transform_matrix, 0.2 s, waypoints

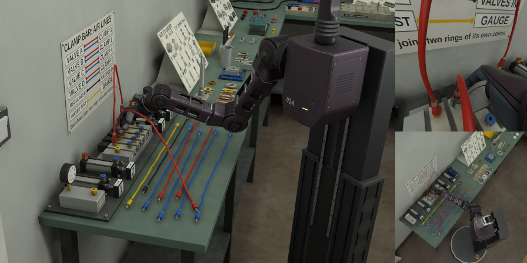R 426 -535 94, 59 2 -81, -1 -100 -4, 6, tips 15 26 104, 13 53 105, 5 38 52, -8 36 47, -17 32 46. Base. Camera 1131 990 924, -50 -74 -45, -84 55 3
matrix: 0.808 -0.013 0.589 0.426 -0.033 -0.999 0.023 -0.535 0.589 -0.038 -0.808 0.094; gripper: 0.006; thumb: 0.015 0.026 0.104; index: 0.013 0.053 0.105; middle: 0.005 0.038 0.052; ring: -0.008 0.036 0.047; little: -0.017 0.032 0.046
base: 0.000 0.000 0.000

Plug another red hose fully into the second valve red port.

matrix: 0.861 0.003 0.508 0.427 0.004 -1.000 0.000 -0.537 0.508 0.002 -0.861 0.105; thumb: 0.015 0.028 0.104; index: 0.013 0.052 0.105; little: -0.016 0.032 0.045
